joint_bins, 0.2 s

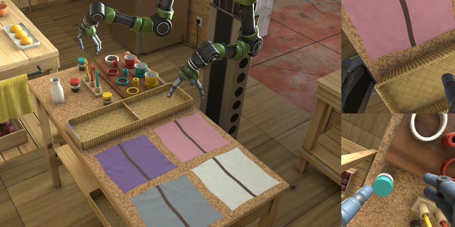R joints 16 8 107 -26 -84 -142, 515 -397 124, -1 0 -100, -53 85 0, 75, tips 0 -47 146, 12 45 147, -12 46 147. L joints 12 -28 139 28 -77 139, 338 222 126, 5 -1 -100, 86 -51 5, 126, tips 0 75 145, 12 -74 147, -12 -74 147. Torso joints 665. Base. Camera 1288 1381 1183, -47 -63 -61, -82 58 3

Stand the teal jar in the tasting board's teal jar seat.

129 135 113 127 135 133 151 128 128 128 128 128 128 128 128 128 128 128 128 128 128 128 255 128 128 128 128 128 128 128 128 128 128 128 128 128
